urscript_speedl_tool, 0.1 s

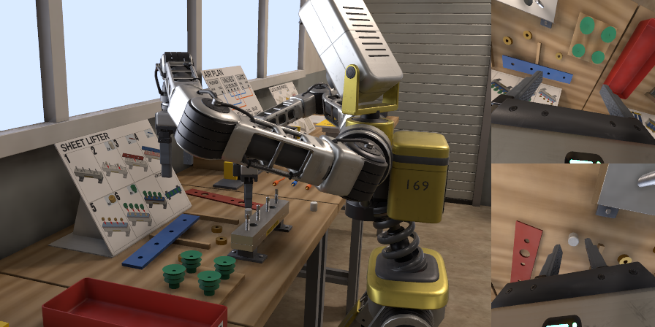R 15 475 1494, 0 100 0, 4 0 -100, 44. L -141 278 1121, 0 100 0, -27 0 -96, 110. Base. Camera 526, 0 24 97, 100 -2 0

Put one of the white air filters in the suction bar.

speedl(in_tool([0.006, 0.003, 0.036, 0.00, 0.00, 0.00]), a=5) # right
rq_move(153) # right
speedl(in_tool([0.000, 0.000, 0.000, 0.00, 0.00, 0.00]), a=5) # left
rq_move(0) # left
set_base([0.000, 0.000, 0.00])
